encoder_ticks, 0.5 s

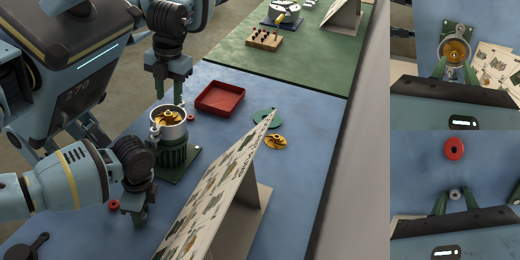R joints 112 53 -90 115 -98 86 -135, 463 -241 12, 0 0 -100, -30 95 0, 39. L joints 143 10 -89 97 114 -92 -2, 416 -24 227, -1 0 -100, 100 1 -1, 40. Torso joints 368. Base. Camera 793 -615 707, -34 68 -65, 88 47 3
3319,2648,1019,3355,938,3022,510,39,3680,2162,1032,3150,3346,1000,2026,40,368,0,0,2048

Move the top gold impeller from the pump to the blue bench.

3359,2653,1052,3367,986,3070,513,39,3632,2166,1005,3186,3299,1041,2045,40,368,0,0,2048
